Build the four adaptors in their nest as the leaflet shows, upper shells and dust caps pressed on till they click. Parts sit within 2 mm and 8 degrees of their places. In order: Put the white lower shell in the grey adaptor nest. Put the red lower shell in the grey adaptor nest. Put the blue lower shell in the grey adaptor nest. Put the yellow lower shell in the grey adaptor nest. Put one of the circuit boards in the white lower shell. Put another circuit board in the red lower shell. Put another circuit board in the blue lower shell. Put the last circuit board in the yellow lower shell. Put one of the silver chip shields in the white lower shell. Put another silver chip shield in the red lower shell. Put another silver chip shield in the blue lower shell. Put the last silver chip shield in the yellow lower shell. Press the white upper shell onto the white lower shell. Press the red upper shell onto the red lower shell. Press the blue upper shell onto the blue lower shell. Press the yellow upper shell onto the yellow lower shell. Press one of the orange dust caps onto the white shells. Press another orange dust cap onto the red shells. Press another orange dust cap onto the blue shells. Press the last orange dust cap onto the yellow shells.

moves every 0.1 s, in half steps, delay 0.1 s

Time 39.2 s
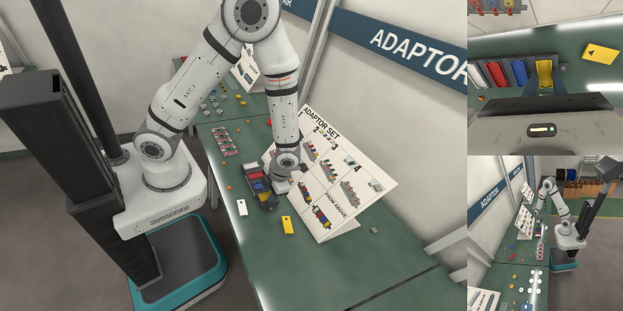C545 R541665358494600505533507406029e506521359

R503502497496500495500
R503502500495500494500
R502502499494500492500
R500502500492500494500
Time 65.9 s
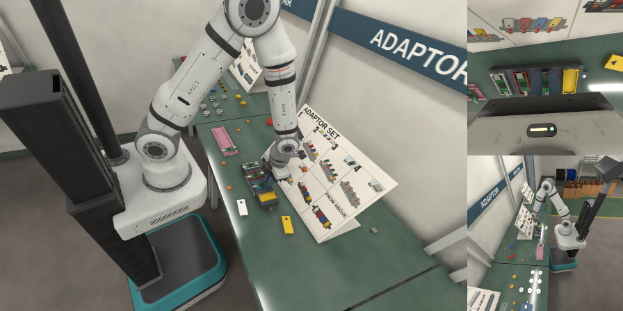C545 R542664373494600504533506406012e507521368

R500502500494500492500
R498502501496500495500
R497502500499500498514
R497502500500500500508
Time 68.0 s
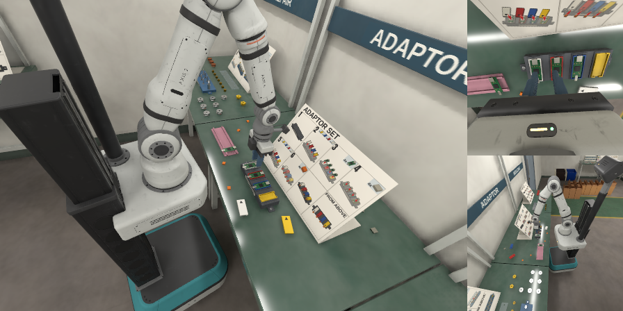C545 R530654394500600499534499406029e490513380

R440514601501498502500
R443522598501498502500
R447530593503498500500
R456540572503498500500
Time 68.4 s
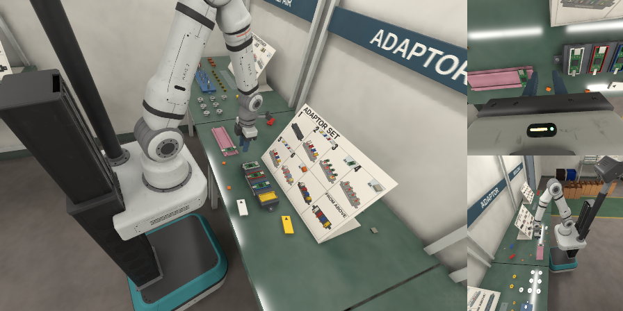C545 R517657415499600499536499407029e486514392

R468544552
R483536530
R493526511
R498516501
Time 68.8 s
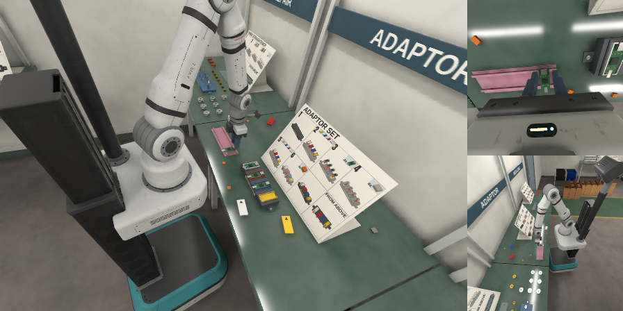C545 R510665427499600500536500407029e487519403

R500508500
hold
R500500500
hold
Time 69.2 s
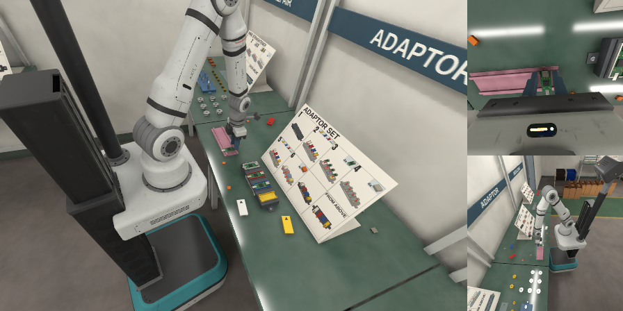C545 R510667427499600500536500407029e489520405

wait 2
R500504500
R498508501500498500495
R498508501
R499506498
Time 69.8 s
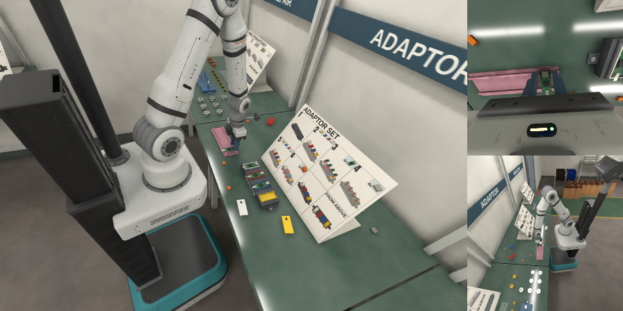C545 R510668427499600500537500407029e489521406

R499504498
hold
R500500500
R500500500500500500496
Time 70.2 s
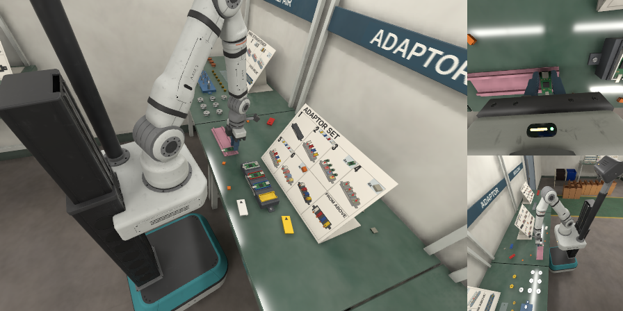C545 R510669427499600500537500407024e490522406

hold
R500500500500500500480
hold
hold
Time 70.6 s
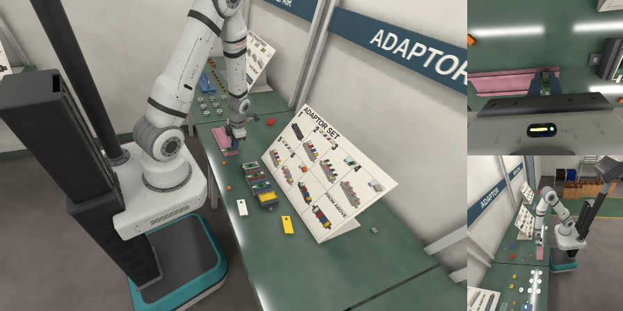C545 R510669427499600500537500407013e490522406

hold
hold
hold
R500486497
R504470492
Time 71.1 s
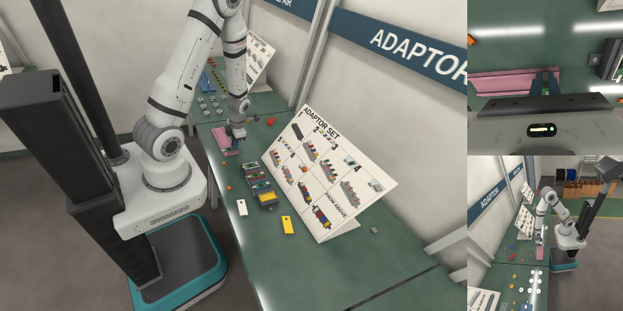C545 R510669427499600500537500407012e490522406

R516454469
R531448443501502502500
R545454419
R552464406503502503500
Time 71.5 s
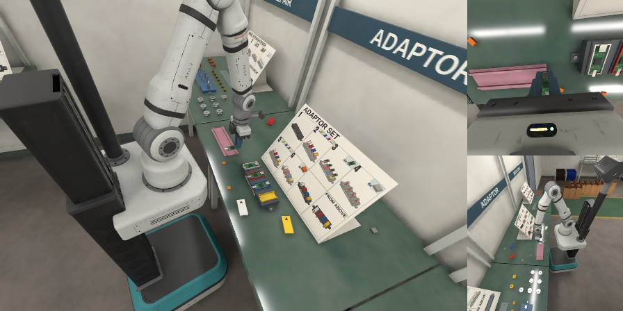C545 R514659419499600501536502407012e487516397

R556474400501502504500
R556480398501502504500
R557486396501502502500
R557490396501502502500
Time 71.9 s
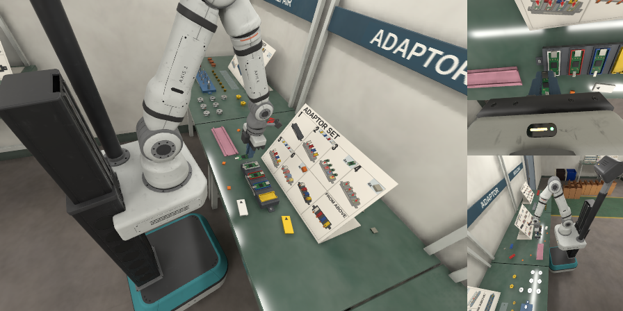C545 R526654398496600504535505407012e488512382

R557496396501502502500
R556502395500502503500
R555510396500502503500
R554516402501502502500
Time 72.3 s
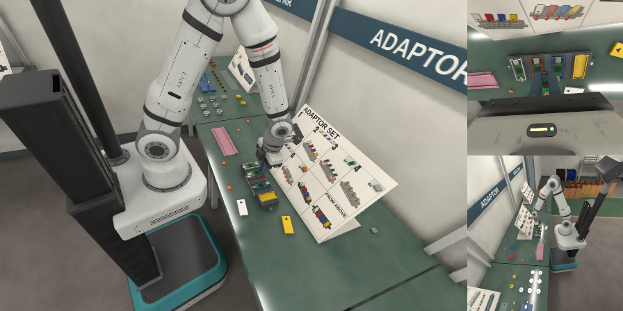C545 R537653376494600506534507406012e493513370

R545526419501502502500
R534532441
R519532466498500501500
R507526486
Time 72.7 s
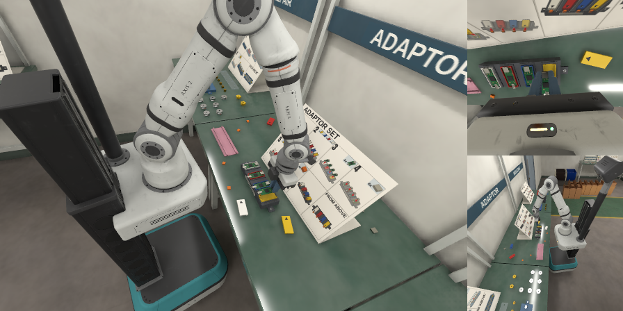C545 R546659361493599507532509406012e503518361

R503516497
R500510500
R500504500
hold
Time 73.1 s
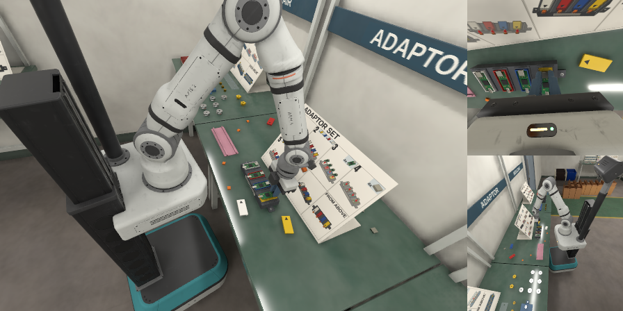C545 R546662360492600507533509406012e507521360

hold
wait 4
R501504502
R501508502
R501508502
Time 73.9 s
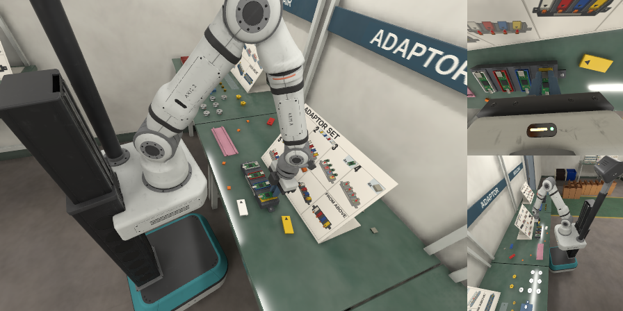C545 R546663360493600507533509406012e507521360

R502506499
R503504497
R503502497499500498500
R503502497496500495500
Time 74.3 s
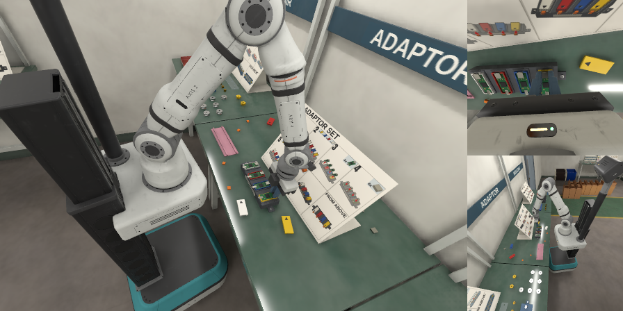C545 R547664360493600507533509406012e508522360

R500500500492500494500
R500502500491500492500
R500504500492500491500
R498504501495500494500
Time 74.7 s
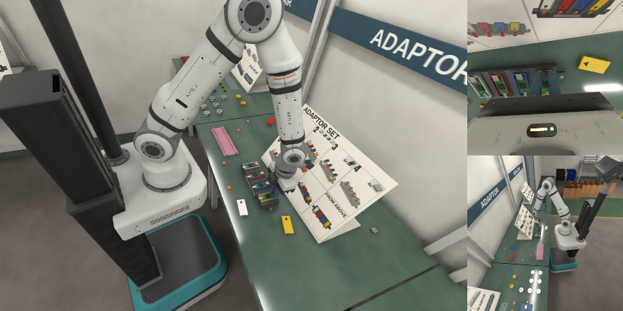C545 R547664360498600501533502406012e508521361

R497502500499500498515
R497502500500500500508
hold
hold
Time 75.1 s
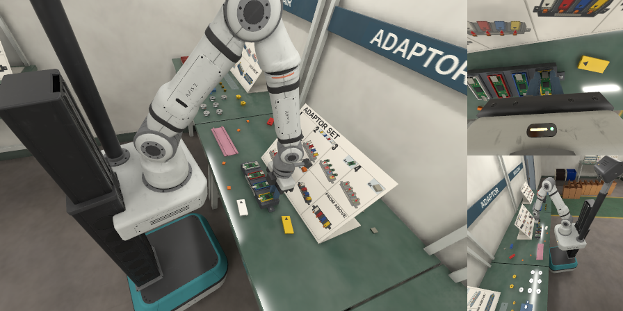C545 R547664360500600500533500406020e507521362

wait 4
R497486503
R496470511501498502514
R488458539500492500500
R479456569500488500500
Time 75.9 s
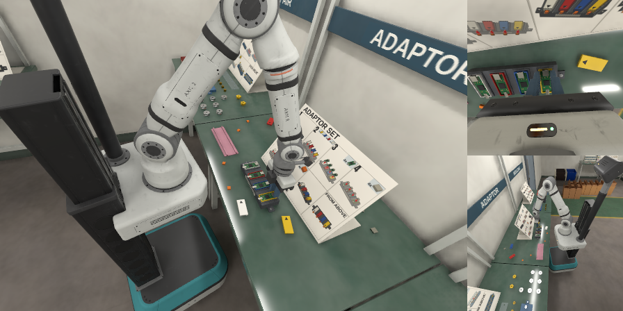C545 R546662361499600500533500406020e504519363

R472460598500484500500
R469466613500482500500
R469472621501482502500
R473474622501482502500
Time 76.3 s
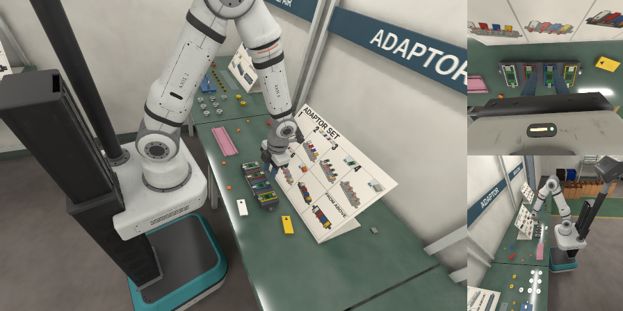C545 R541653380500600499543499410034e494514372

R479476623501482502500
R485478624501482502500
R496482625501482502500
R506486624503482500500
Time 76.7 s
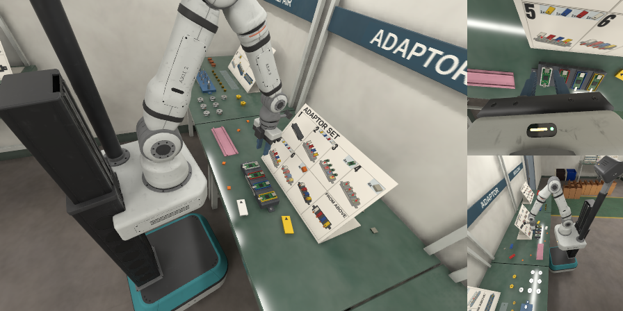C545 R537648405499600499555499416034e489513383

R525494622503482500500
R541500619501480502500
R560508611501480502500
R572516604502480499500
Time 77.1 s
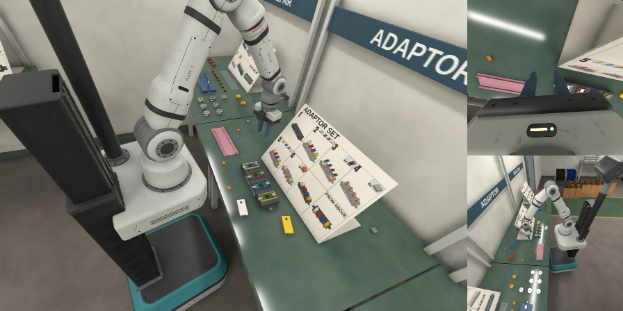C545 R541646431499600499566500425034e492518395

R582522594502480499500
R591526589502480499500
R597530581501482502500
R599532574500482500500
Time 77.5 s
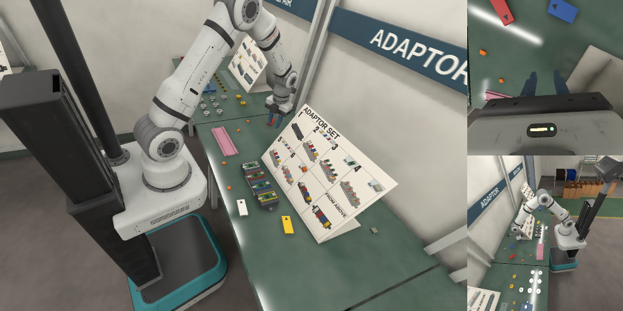C545 R558650451499600499576500435034e503530407

R601534567502482499500
R603536563502482499500
R603538560502482499500
R598542557502482499500
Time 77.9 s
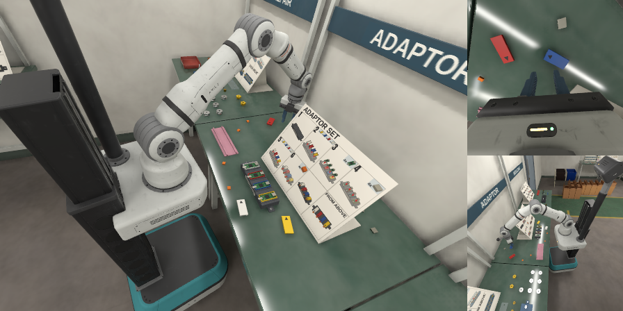C545 R579657466499600499584500445034e517550417

R579544546502484499500
R561542533502488499500
R538536518
R519530508502498499500
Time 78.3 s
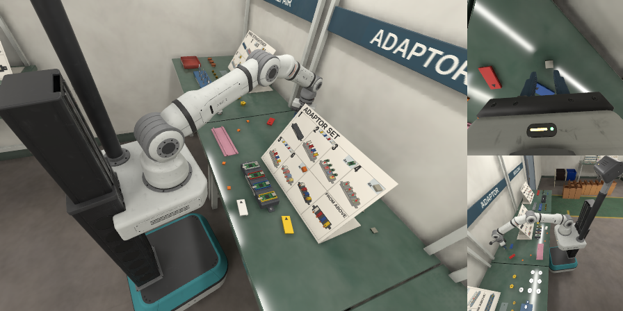C545 R596666476499600499590501456034e526575423

R504518502
R500510500
hold
hold
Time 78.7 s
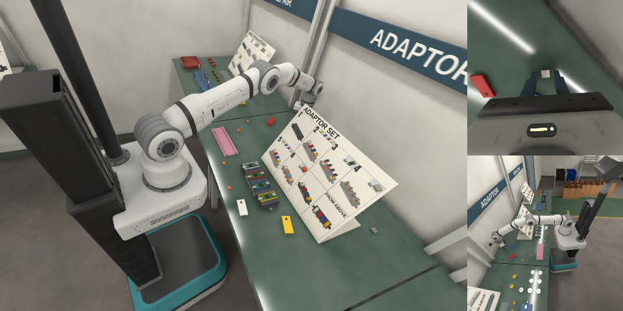C545 R598670477499600500590501456034e528581424

hold
hold
hold
R502504499
R500508497500500500495
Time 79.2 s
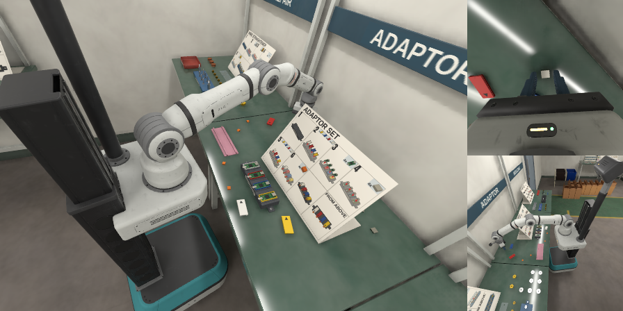C545 R598670477499600500590500456034e528581424

R500508497
R500504500
R500502500
hold
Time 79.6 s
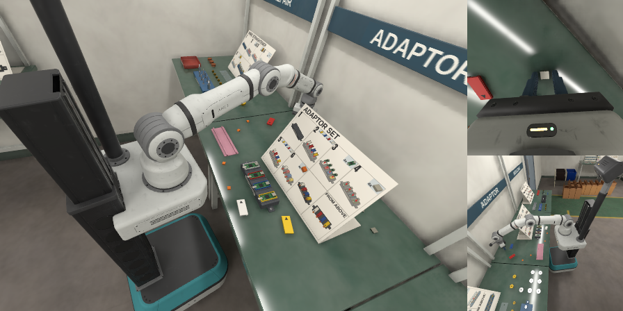C545 R598672477499600500590500456029e528582424

R499500498500502500496
hold
hold
hold
R500498500499500498475
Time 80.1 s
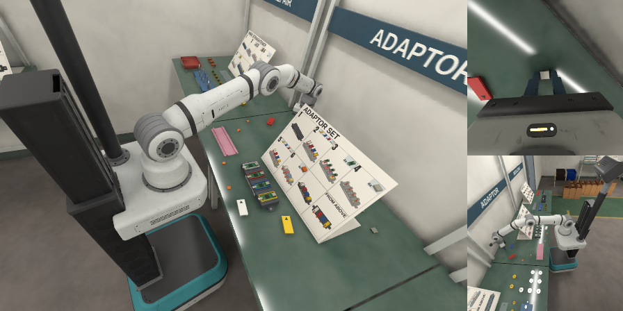C545 R598672476499600500590500456025e528582424

hold
hold
R500500500
hold
hold
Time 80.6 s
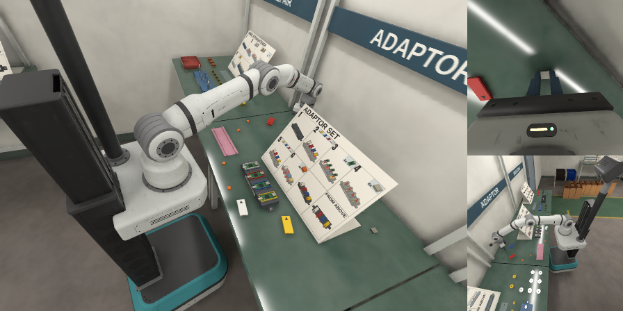C545 R598672477500600499590500456018e528581424

R497486500
R490470498
R464456491501506502500
R433454485501512502500
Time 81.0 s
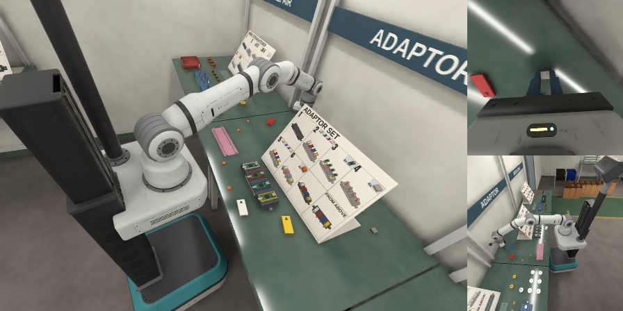C545 R597668476500600499589500455018e527579424

R407456475501516502500
R394462465500518503500
R389470456501520504500
R390474450501522504500
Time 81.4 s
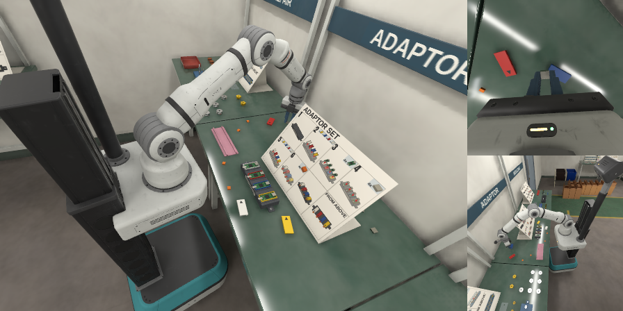C545 R577660471499600500583501445018e518555420

R395478441499524506500
R400482432499524506500
R405486425499524506500
R412490417499526506500
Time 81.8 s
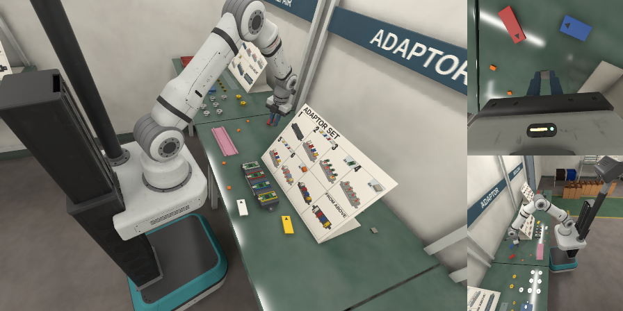C545 R555656458496600502572504431018e506536413

R420492408499526506500
R429496400500524503500
R438498396500524503500
R446500392499524506500
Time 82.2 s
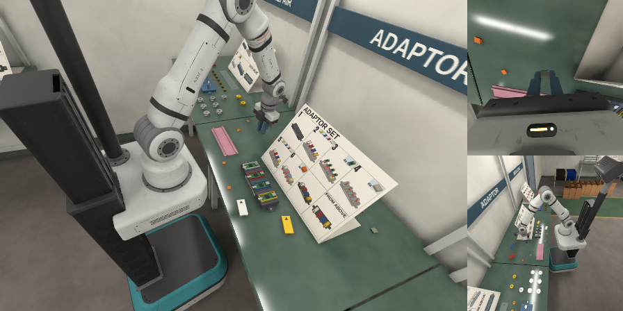C545 R538654438495600503559506419018e497524402

R456502386499524506500
R466506383498524504500
R475512387498520504500
R482516393498518504500
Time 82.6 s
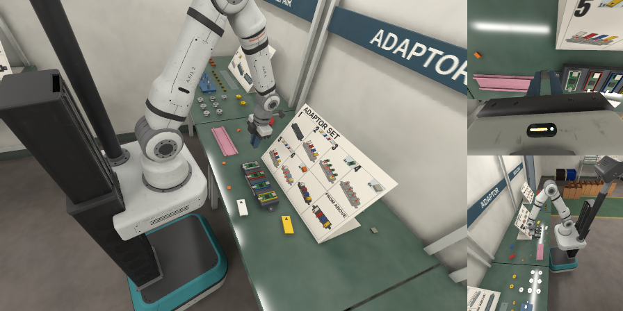C545 R529655414492600504543507410018e493517390

R490522412497514503500
R495524434498512501500
R498526460
R499522480
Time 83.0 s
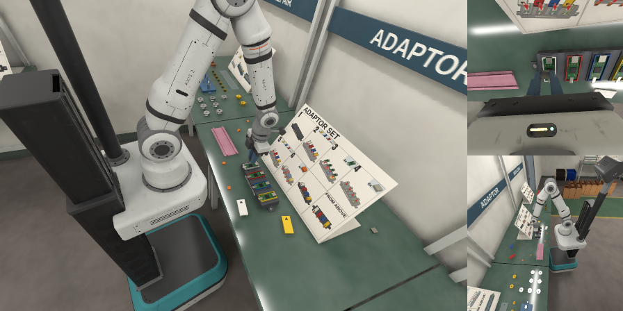C545 R527660398490599505534508406018e496516382

R501516494
R502508499
R502502499500502500500
R500500500
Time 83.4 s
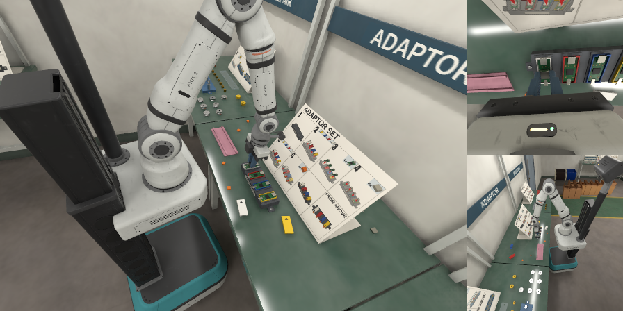C545 R527663396490599505534508406018e499518382

hold
hold
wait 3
R500502500
R502506499
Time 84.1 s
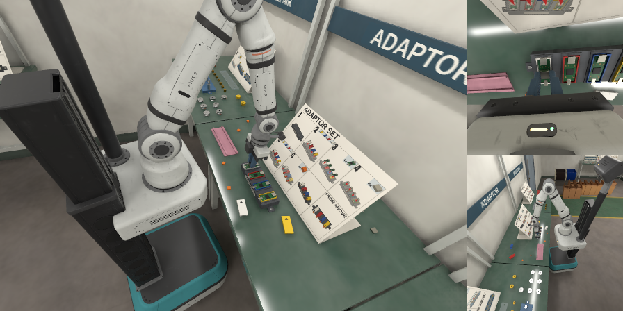C545 R527663396490599505533508406018e499518382

R502506499499498498500
R500506500
R494502502500500500500
R491500502500502500500
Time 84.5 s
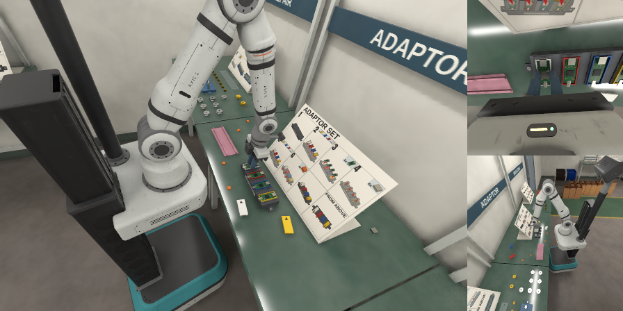C545 R527664396491600504534507406018e500519382

R494502502496502493500
R497502500494500487500
R500502500493500488500
R502500499496500493515
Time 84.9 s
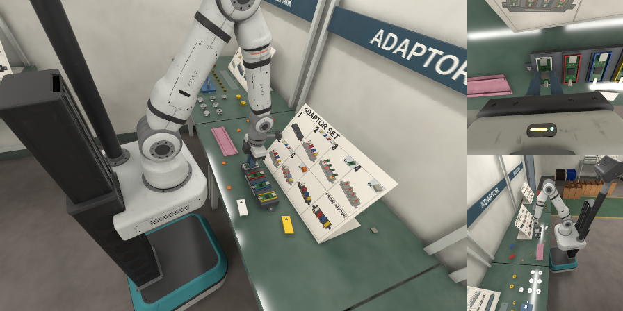C545 R526664396497600501534502406018e498518384

R503500497499500496507
R502500499
hold
hold
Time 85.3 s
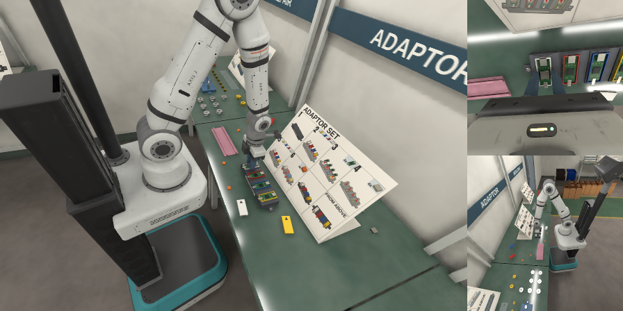C545 R527664396500600500533500406025e498518384

hold
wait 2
R500486500
R500470500
R500444500
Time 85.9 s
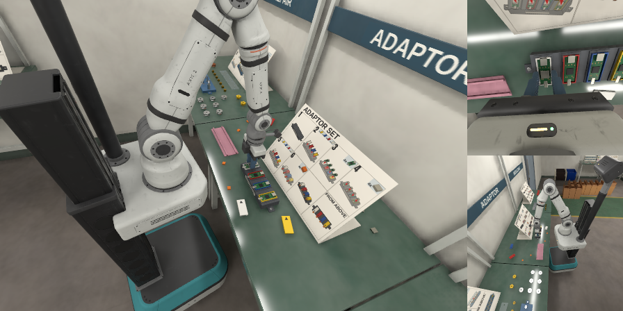C545 R527662396500600500533500406025e495516383

R500426500
R500418500498500501500
R497424500
R500444500
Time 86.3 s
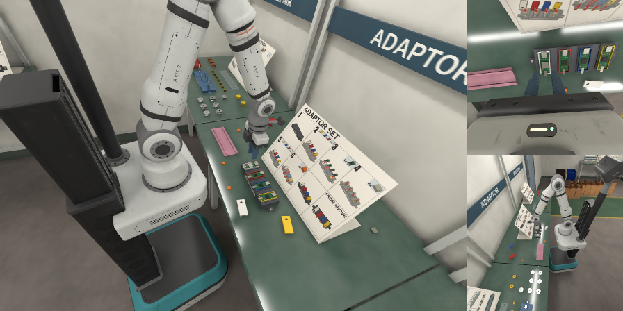C545 R527647396500600500533500406025e483510378

R500466500
R500490500
R500504500
R500510500
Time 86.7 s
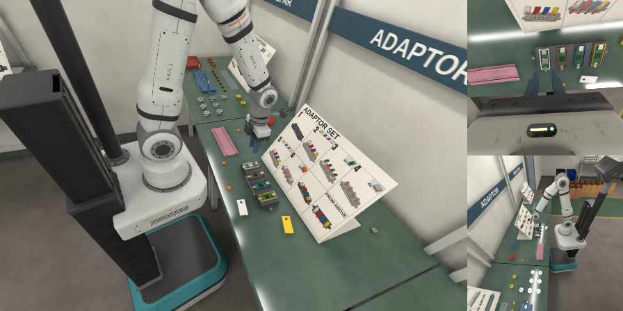C545 R526642396500600500533500406025e476507375

R500508500
hold
hold
hold
R500496500
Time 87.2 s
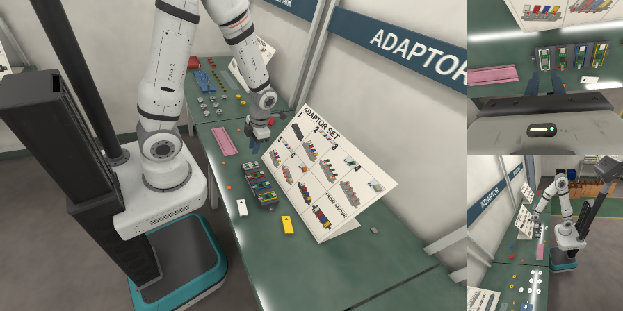C545 R526643396499600500533500406025e477508376

R500482500e502482499
R500464500e503464500
R503452500e500454500
R500452500e497456497
